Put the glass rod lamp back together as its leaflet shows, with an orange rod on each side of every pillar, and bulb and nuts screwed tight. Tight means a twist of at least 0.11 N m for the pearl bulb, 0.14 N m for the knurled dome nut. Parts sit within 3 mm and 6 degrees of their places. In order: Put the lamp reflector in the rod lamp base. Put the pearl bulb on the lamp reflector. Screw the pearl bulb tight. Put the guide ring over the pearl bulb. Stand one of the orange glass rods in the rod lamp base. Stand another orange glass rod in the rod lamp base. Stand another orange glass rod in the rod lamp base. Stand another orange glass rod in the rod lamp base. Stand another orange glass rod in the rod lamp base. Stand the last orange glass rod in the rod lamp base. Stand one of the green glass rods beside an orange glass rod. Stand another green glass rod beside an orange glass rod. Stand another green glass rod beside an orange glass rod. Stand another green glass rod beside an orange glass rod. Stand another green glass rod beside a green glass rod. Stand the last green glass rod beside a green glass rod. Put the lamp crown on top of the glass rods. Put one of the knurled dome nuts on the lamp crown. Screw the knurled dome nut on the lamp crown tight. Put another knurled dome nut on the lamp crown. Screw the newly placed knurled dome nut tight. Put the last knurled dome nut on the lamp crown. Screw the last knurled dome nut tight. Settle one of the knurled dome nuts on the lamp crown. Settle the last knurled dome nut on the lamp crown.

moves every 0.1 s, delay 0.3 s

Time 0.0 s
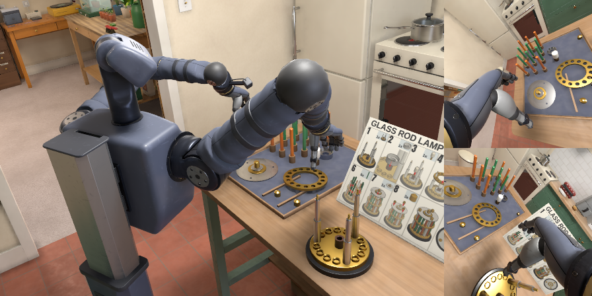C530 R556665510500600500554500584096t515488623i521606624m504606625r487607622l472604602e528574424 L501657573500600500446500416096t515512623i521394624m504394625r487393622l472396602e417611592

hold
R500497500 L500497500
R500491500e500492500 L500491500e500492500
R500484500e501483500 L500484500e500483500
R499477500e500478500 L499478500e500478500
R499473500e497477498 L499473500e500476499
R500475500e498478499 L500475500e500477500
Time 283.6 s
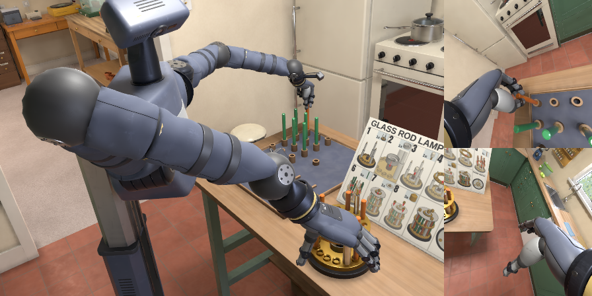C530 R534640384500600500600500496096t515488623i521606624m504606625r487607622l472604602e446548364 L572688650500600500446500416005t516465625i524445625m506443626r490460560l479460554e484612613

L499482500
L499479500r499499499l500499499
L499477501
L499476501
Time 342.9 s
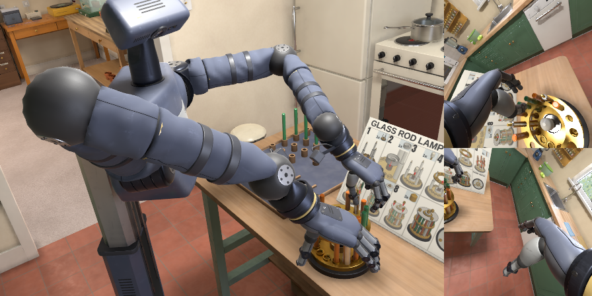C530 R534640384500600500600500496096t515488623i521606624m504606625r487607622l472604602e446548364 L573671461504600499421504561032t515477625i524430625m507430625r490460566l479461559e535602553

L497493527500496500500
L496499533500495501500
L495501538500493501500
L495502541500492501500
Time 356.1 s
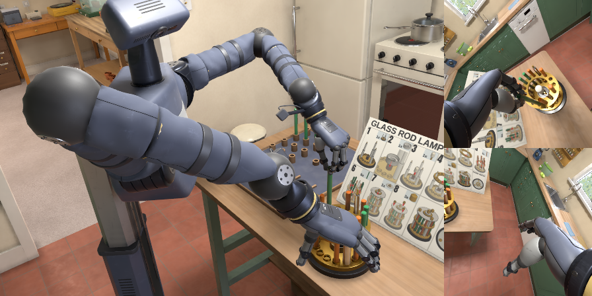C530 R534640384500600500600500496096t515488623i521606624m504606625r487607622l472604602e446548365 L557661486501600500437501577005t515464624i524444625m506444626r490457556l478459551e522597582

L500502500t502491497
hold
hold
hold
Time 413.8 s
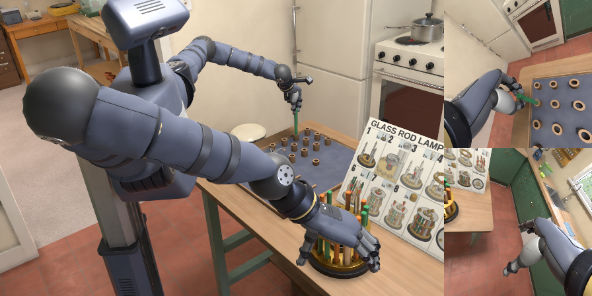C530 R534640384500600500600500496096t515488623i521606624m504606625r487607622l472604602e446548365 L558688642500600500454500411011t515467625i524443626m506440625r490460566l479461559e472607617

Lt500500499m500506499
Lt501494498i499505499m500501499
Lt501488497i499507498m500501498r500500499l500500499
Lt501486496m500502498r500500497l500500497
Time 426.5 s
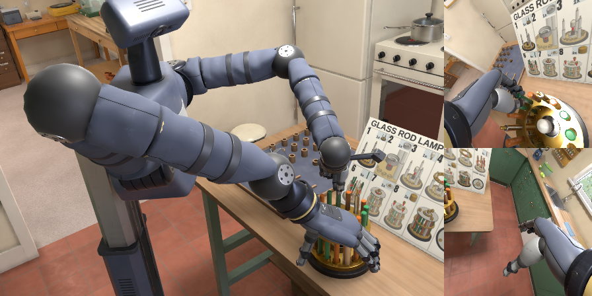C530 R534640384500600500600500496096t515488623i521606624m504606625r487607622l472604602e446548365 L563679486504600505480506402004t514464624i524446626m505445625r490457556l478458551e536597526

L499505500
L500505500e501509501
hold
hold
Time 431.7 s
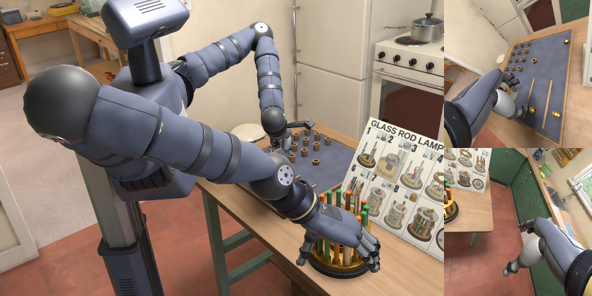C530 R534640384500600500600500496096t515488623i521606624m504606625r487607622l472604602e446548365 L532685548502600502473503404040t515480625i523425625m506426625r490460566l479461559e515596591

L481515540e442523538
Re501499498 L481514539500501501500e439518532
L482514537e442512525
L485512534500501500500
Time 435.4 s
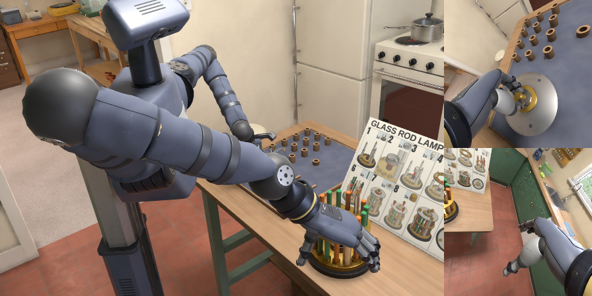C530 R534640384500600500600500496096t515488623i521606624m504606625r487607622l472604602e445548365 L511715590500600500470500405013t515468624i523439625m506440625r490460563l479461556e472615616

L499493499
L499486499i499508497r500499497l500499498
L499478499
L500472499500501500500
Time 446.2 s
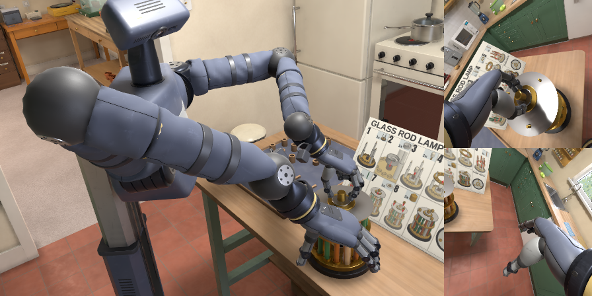C530 R534640384500600500600500496096t515488623i521606624m504606625r487607622l472604602e446548365 L561670471503600500404503526036t515479624i524428625m507428625r490459566l479461559e534606557

L492487515500494501500
L490492520500492501500
L489498525500490501500
L486501530500488501500
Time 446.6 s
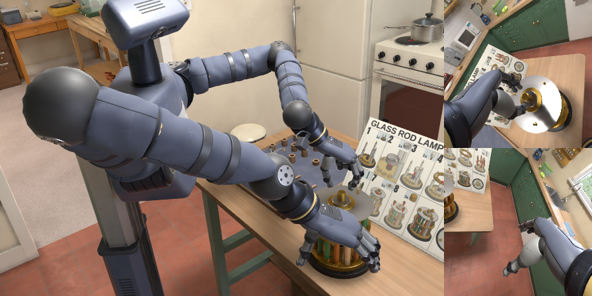C530 R534640384500600500600500496096t515488623i521606624m504606625r487607622l472604602e446548365 L559662473503600500403503523036t515479624i524428625m507428625r490459566l479461559e533601560

L484501534500486501500e493497519
L485501535500485501500
L486502533501486501500
L486506532501487501500
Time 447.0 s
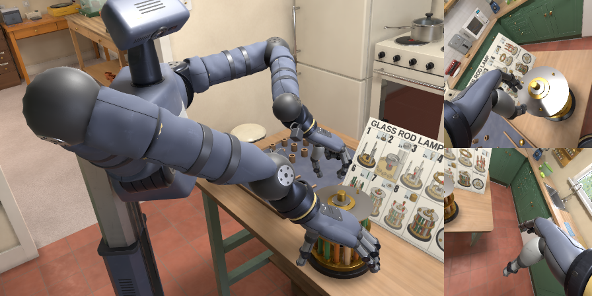C530 R534640384500600500600500496096t515488623i521606624m504606625r487607622l472604602e446548364 L553661485502600500400502507036t515479624i524428625m507428625r490459566l479461559e530601568

L486508531500487501500
L485512531500487501500
L485515532500488501500
L486518530500489500500
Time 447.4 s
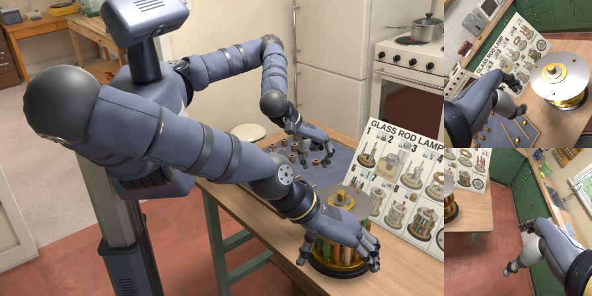C530 R534640384500600500600500496096t515488623i521606624m504606625r487607622l472604602e446547364 L547663499501600500401501486036t515479624i524428625m507428625r490459566l479461559e526602577

L487521528501489500500
L487526528501489501500
L487531529500489500500
L486533530500489500500
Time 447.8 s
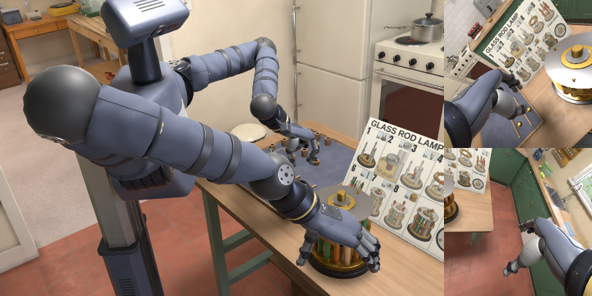C530 R534640384500600500600500496096t515488623i521606624m504606625r487607622l472604602e446547364 L540670512501600499405500469036t515479624i524428625m507428625r490459566l479461559e521607584

L486533531500488500500
L487531531500488500500
L487529529501489500500
L489527527501490500500
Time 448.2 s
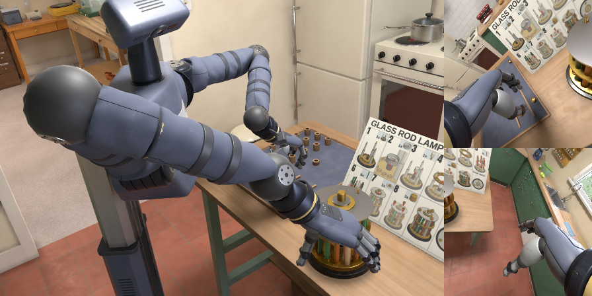C530 R534640384500600500600500496096t515488623i521606624m504606625r487607622l472604602e446547364 L534683525500600500412500453036t515479624i524428625m507428625r490459566l479461559e514615592

L491526526500491500500
L492526522500492500500
L492527517500494500500
L494530512500495500500
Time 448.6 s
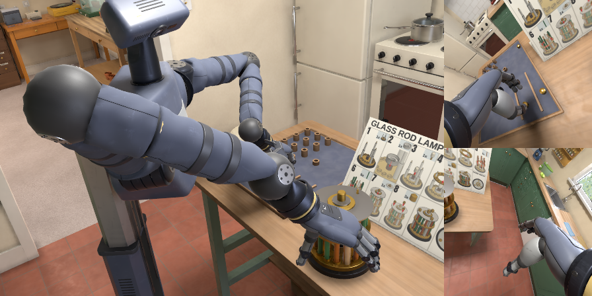C530 R534640384500600500600500496096t515488623i521606624m504606625r487607622l472604602e446547364 L529696537500600500421500439036t515479624i524428625m507428625r490459566l479461559e507621598

L496531507500496500500e501513495
L498528503
L499523502
L499518502
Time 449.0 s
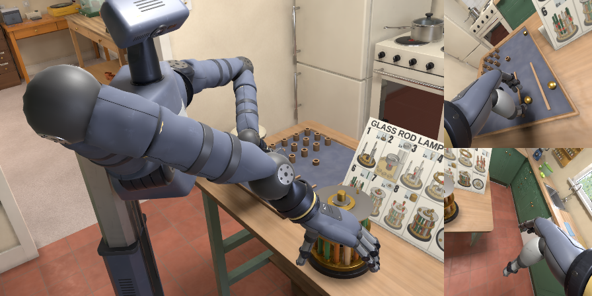C530 R534640384500600500600500496096t515488623i521606624m504606625r487607622l472604602e446548364 L525709544500600500427500432036t515479624i524428625m507428625r490459566l479461559e504626598

L499513501
L500507500
hold
hold
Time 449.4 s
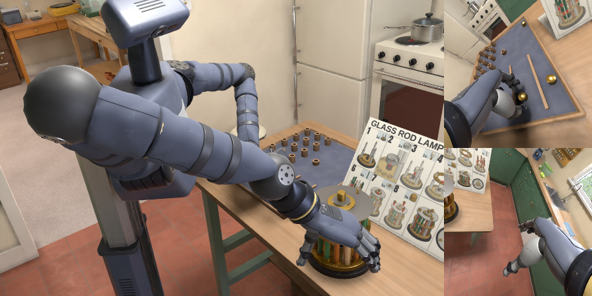C530 R534640384500600500600500496096t515488623i521606624m504606625r487607622l472604602e446548364 L525718545500600500427500432036t515479624i524428625m507428625r490459566l479461559e505630596

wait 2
L501500501t500496500i500505500m500505500
L502500501500499500500
Lt500496500i500505500m500505500
L501500500t500497500i500505500m500505500
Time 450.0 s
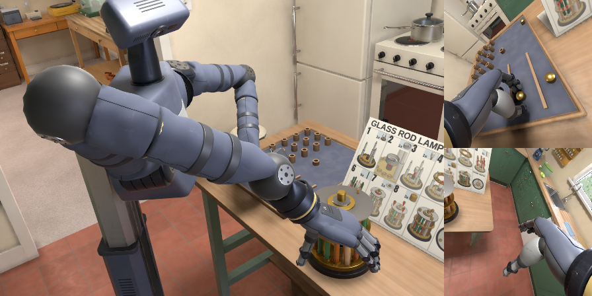C530 R534640384500600500600500496096t515488623i521606624m504606625r487607622l472604602e446548364 L525719545500600500427500432036t515479624i524428625m507428625r490459566l479461559e505630596

Lt500497500i500505500m500505500
Lt500497500i500505500m500505500
Lt500497500i500505500m500506500
Lt500496500i500505500m500506500
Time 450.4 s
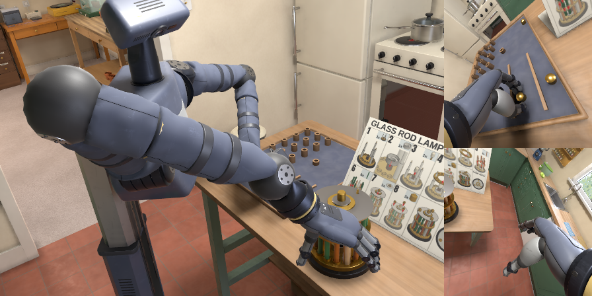C530 R534640384500600500600500496096t515488623i521606624m504606625r487607622l472604602e446548364 L526719545500600500428500431026t515475624i524434625m506433625r490459566l479461559e505630596

Li500505500m500506500
Lt500500501i500502500m500502499
Lt501494499i499502499m500503498
Lt501488497i499504498m499505497r500500497l500500497
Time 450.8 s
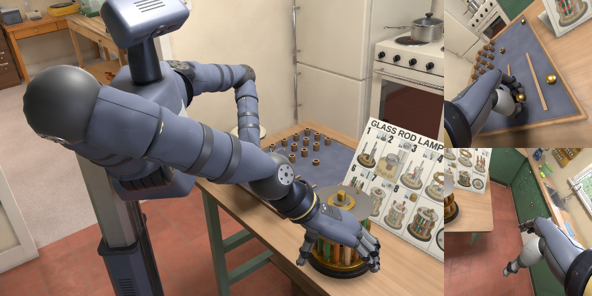C530 R534640384500600500600500496096t515488623i521606624m504606625r487607622l472604602e446548364 L526719545500600500428500431017t515472624i524440626m507440626r490459566l479461559e505630596

Lt502484495i498506498m499506497l501500497
Lt501485495i499506498r500500497
Lt501485496i499508498m500508497r500500497l501499498
Li499509497l500500498
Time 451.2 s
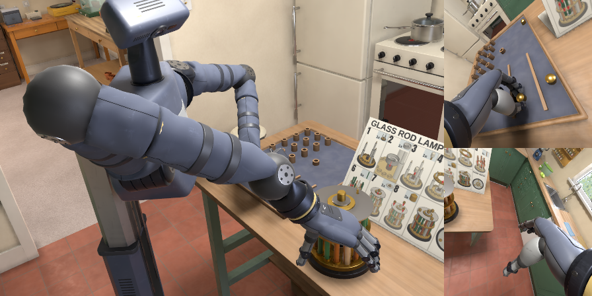C530 R534640384500600500600500496096t515488623i521606624m504606625r487607622l472604602e446548364 L526719545500600500428500431015t515471625i524441625m506441625r490459564l478461558e505630596

Lr500500497l500500498
Lr500500497l500500498
L500499500
L499494500r500499497l500499498
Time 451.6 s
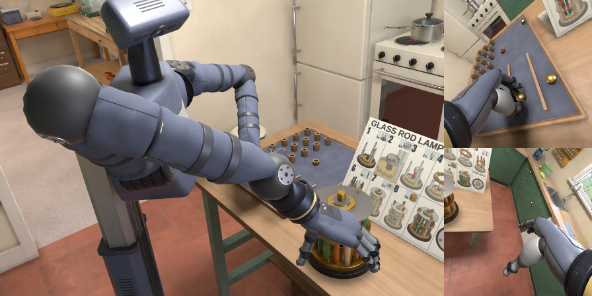C530 R534640384500600500600500496096t515488623i521606624m504606625r487607622l472604602e446548364 L526719545500600500428500431014t515470624i524441626m506442625r490459561l479460555e505630596

L499486499
L500479499
L501473499m499507497r499499499l500499499
L503470496500499500500
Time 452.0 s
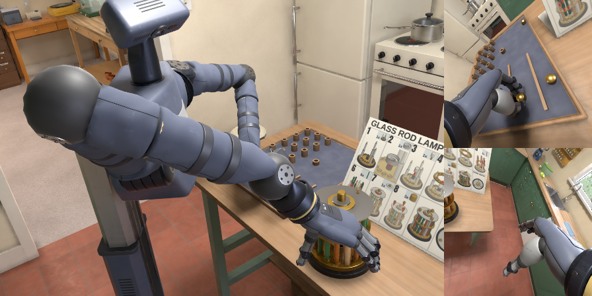C530 R534640384500600500600500496096t515488623i521606624m504606625r487607622l472604602e446548364 L525718545500600500428500431014t515471624i524442625m507442625r490459558l479460553e505629597

L504470493500498500500
L505472488500497500500r500499499l500500499
L506473482500496500500
L508474477500495500500e522495480
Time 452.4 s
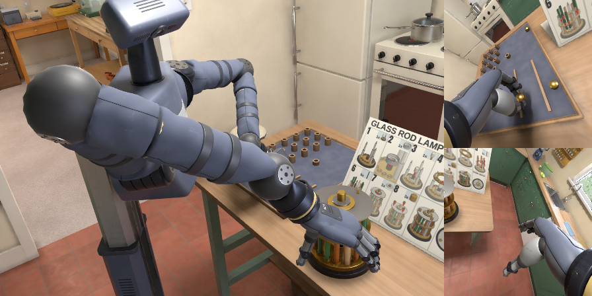C530 R534640384500600500600500496096t515488623i521606624m504606625r487607622l472604602e446548364 L526706544500600500428500430014t515471624i524442625m506442625r490458557l478458552e505624599

L510475474500494500500e528490474
L512473470500493499500e534479466
L514471468500493499500e535469460
L515470466500493500500e533462456
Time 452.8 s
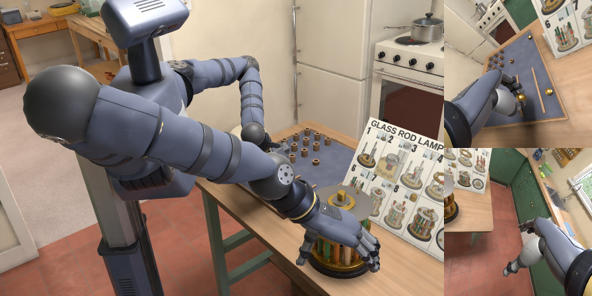C530 R534640384500600500600500496096t515488623i521606624m504606625r487607622l472604602e446548365 L529694536501600500433500426014t515470624i524442625m506442625r490457556l478459551e514621591

Re499503499 L513471465500492500500e527459454
L513470466500492500500e520456455
L513470467500492500500e513453456
L512473467500493500500e507454455
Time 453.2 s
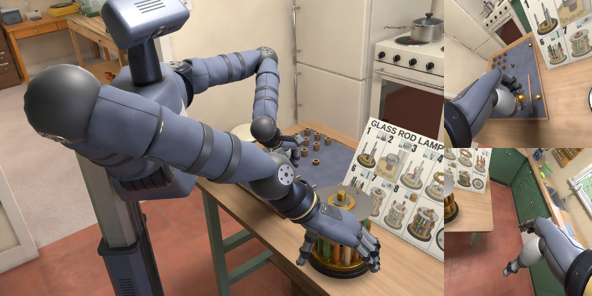C530 R534641384500600500600500496096t515488623i521606624m504606625r487607622l472604602e446548365 L536682522502600500442501419014t515470624i524442625m506442625r490457556l478459551e528605573

L511474466500493499500e504462458
L511477465499493499500e501471460
L512483465499493500500e500479461
L513487463500493500500m500506498
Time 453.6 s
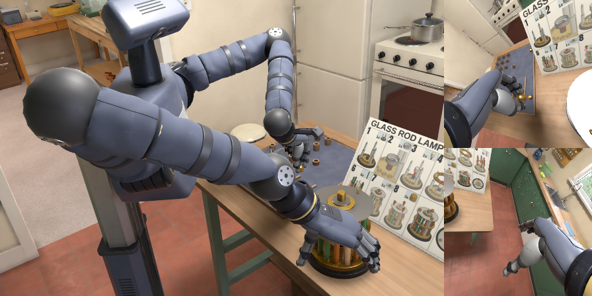C530 R534640384500600500600500496096t515488623i521606624m504606625r487607622l472604602e446548365 L542669507503600500452501412013t515470624i524442625m506442625r490457556l478459551e532586554

L514490461500493499500
L515495460500493499500
L516497459499494499500e501515463
L515497457499494499500e502528465
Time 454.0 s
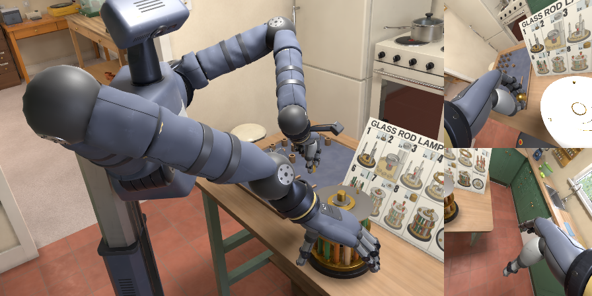C530 R534640384500600500600500496096t515488623i521606624m504606625r487607622l472604602e446548364 L548662491504600500462502408014t515470624i524442625m506442626r490457556l478459551e533582537

L514497457500493499500e501537465
L514499461500494499500e498535465
L514501465500495499500
L512504470499495499500
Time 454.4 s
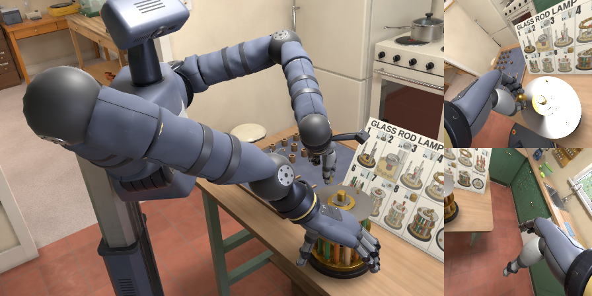C530 R534640384500600500600500496096t515488623i521606624m504606625r487607622l472604602e446548365 L555660473504600501471502404013t515470624i524442625m506442626r490457556l478459551e534592521

L509506475499496499500t500485495e490513471
Re500501498 L506512483e493519480
L503517491500499499500
L501518497e498516495
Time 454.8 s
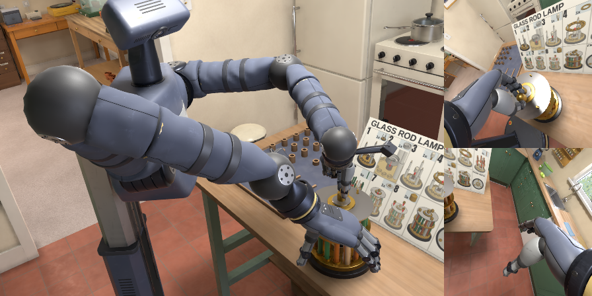C530 R534640384500600500600500496096t515488623i521606624m504606625r487607622l472604602e445548365 L561661458504600501480502402013t515470624i524442625m506442626r490457556l478459551e531600506

L499515500
L499507501
L500502500
Lt503485496m500507497
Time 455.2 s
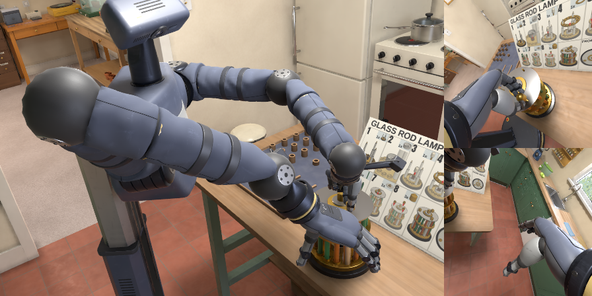C530 R534641384500600500600500496096t515488623i521606624m504606625r487607622l472604602e446548364 L562668454505600501481502402013t514470624i524442625m506442626r490457556l478459551e530608503

hold
hold
hold
hold
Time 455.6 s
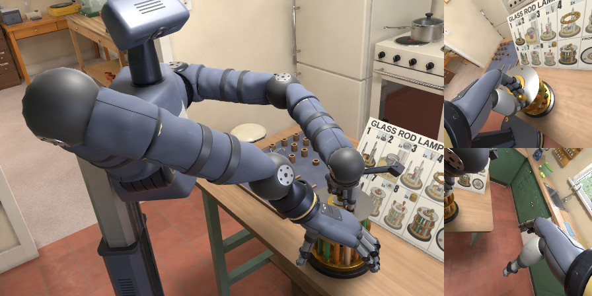C530 R534640384500600500600500496096t515488623i521606624m504606625r487607622l472604602e446548364 L562670454505600501481502402013t514470624i524442625m506442626r490457556l478459551e529608502

L499500501
L499501501500500501500
L499502501
L499502501501500501500
L499502502501500501500
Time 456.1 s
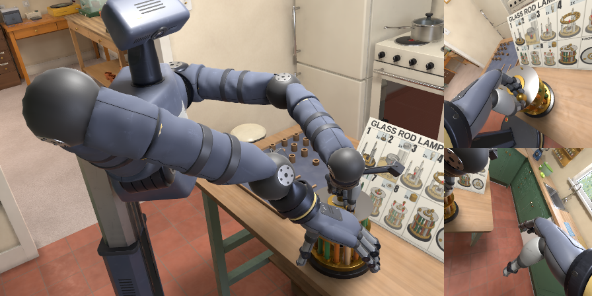C530 R534640384500600500600500496096t515488623i521606624m504606625r487607622l472604602e446548364 L562670454505600501481502402013t515470624i524442625m506442626r490457556l478459551e530608503

L499501501501500501500
L500501501500500502500
L500502501500500502500
L500502501
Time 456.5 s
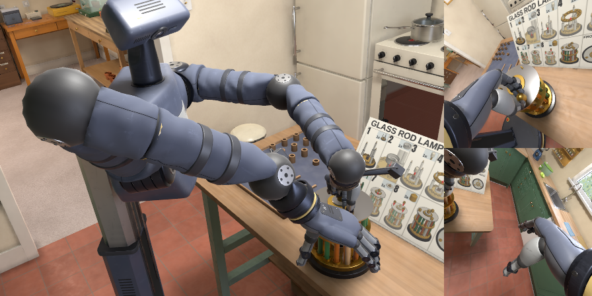C530 R534640384500600500600500496096t515488623i521606624m504606625r487607622l472604602e446548364 L561671455503600502481503402013t515470624i524442625m506442626r490457556l478459551e529608502

L500501500501500501500
L500500500
hold
hold
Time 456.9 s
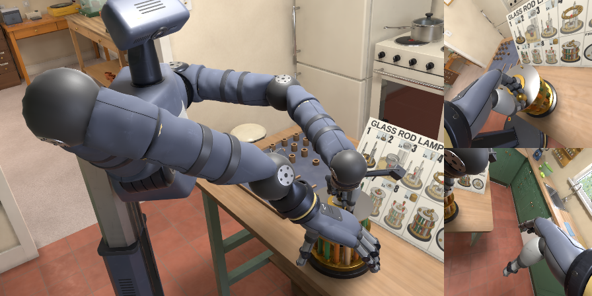C530 R534640384500600500600500496096t515488623i521606624m504606625r487607622l472604602e446548364 L561671455501600502481503402013t515470624i524442625m506442626r490457556l478459551e529609502

L500500501
hold
hold
hold
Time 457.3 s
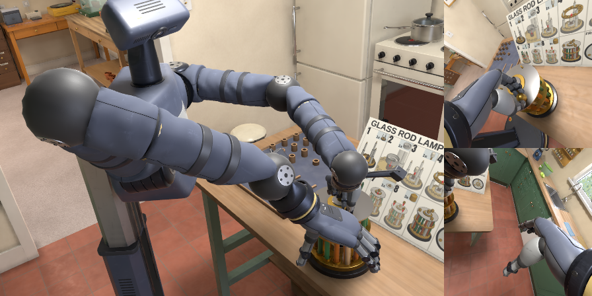C530 R534640384500600500600500496096t515488623i521606624m504606625r487607622l472604602e446548364 L561671455500600503481503402013t515470624i524442625m506442626r490457556l478459551e529609502

L500500499500499500500
L501500499
hold
L500501500499500499500
L500502500
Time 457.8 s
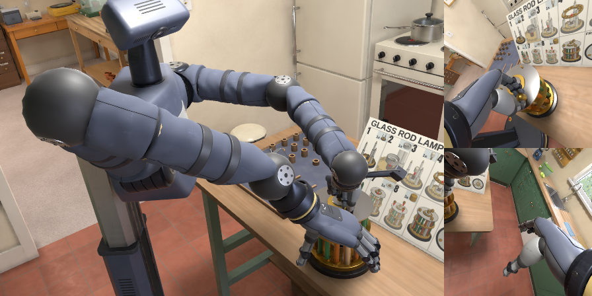C530 R534640384500600500600500496096t515488623i521606624m504606625r487607622l472604602e446548364 L561672455500600503482503402013t515470624i524442625m506442626r490457556l478459551e529609501

L500502500500500500500
hold
hold
hold
